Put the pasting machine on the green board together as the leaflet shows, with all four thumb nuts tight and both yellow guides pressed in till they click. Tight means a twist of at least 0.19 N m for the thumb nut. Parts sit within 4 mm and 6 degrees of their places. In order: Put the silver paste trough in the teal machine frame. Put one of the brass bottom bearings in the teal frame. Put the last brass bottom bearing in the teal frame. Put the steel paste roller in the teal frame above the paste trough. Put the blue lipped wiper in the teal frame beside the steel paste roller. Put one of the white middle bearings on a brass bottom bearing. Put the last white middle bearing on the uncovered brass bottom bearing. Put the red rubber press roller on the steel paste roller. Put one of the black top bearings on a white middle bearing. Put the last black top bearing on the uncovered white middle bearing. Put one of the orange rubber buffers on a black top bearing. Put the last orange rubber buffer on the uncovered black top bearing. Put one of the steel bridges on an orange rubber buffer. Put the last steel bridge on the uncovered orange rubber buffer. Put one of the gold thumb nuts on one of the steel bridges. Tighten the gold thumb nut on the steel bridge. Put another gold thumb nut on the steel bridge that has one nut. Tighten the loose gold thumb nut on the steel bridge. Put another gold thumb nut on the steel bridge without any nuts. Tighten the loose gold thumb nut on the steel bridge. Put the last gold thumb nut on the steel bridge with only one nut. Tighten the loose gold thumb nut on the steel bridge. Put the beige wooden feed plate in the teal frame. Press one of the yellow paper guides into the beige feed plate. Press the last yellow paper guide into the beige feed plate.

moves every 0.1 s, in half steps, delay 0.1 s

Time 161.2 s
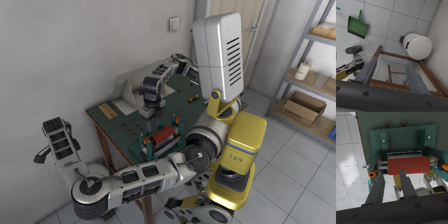C540 R490651409500600499560501580032e515608476 L411668365500600500432500573061e458615310

R578500599500462498500
R576504598502462498500e587510588
R576508598502462498500e606496581
R576510596500464498500
R578510597500464498500
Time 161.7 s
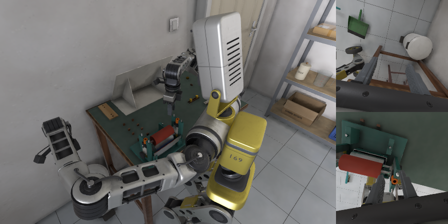C540 R508651433500600500532500595032e538611501 L411668365500600500432500573061e458615310

R576510598502462498500
R576512598502462498500
R576514598500464498500
R576514598500464498500
R576516596500462498500
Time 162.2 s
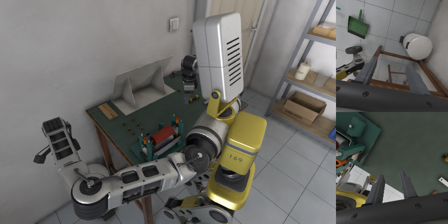C540 R530655462500600500496500600032e575621515 L411668365500600500432500573061e458615310

R576518596502462498500
R576522596502464500500
R574526596502464500500
R575534594502464498500
R573540594500464498500e592498429
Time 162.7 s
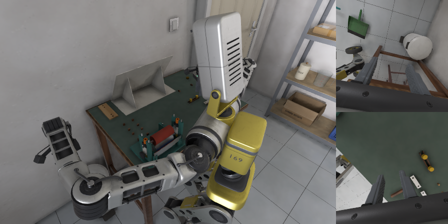C540 R550660488500600500463500593032e617625504 L411668365500600500432499573061e458615310

R569550590500466500500e573500433
R566562585502468500500e554496443
R557580572502474498500e539492458
R544588557502480500500e523494472
R529580535502488500500
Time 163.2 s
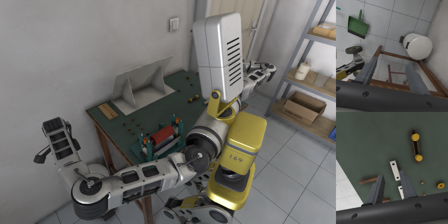C540 R567675510500600499437501578032e635624488 L411668365500600500432499573061e458615310

R512560515502494500500
R503534506
hold
hold
hold
